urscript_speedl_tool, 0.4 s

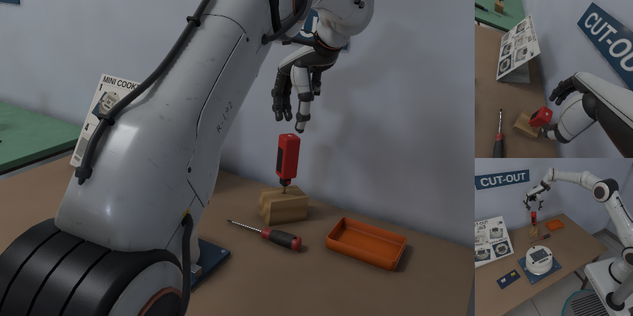R 145 317 991, 0 100 -1, -33 1 94, 64, tips 22 24 177, 34 109 178, 9 109 178, -14 57 94, -30 56 85. Base. Camera 590, 2 39 92, 100 -5 0

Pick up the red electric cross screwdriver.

speedl(in_tool([0.000, 0.025, 0.008, 0.00, 0.00, -0.06]), a=5)
rq_move(136)
set_thumb([0.000, 0.000, 0.000])
set_index([0.000, 0.000, 0.000])
set_middle([0.000, 0.000, 0.000])
set_ring([0.000, 0.000, 0.000])
set_little([0.000, 0.000, 0.000])
set_base([0.000, 0.000, 0.000])
